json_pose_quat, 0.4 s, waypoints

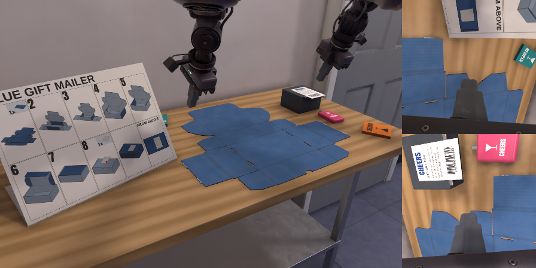R 657 -255 179, 37 0 -93, -93 0 -37, 0. L 653 257 182, 38 0 -93, 93 0 38, 0. Base. Camera -60 627 498, 77 -43 -46, -49 -87 1
{"right": {"position": [0.657, -0.255, 0.179], "rotation": [0.135, -0.694, 0.695, -0.135], "gripper": 0.000}, "left": {"position": [0.653, 0.257, 0.182], "rotation": [0.137, 0.695, 0.693, 0.137], "gripper": 0.000}, "base": [0.000, 0.000, 0.000]}

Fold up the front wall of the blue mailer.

{"right": {"position": [0.663, -0.254, 0.078]}, "left": {"position": [0.658, 0.260, 0.079]}}
